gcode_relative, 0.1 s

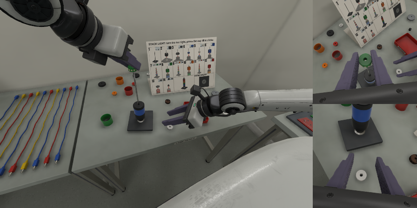R 416 -221 68, 54 45 -71, 64 -77 0, 50. L 502 -118 307, 46 -54 -71, -76 -64 0, 27. Base. Head -25 46. Camera 143 -34 494, 63 -30 -72, -43 -90 0

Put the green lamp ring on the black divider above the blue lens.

T2 G91 G1 X0.1 Y-0.3 Z-1.8 A0.0 B0.0 C0.0 S23.5
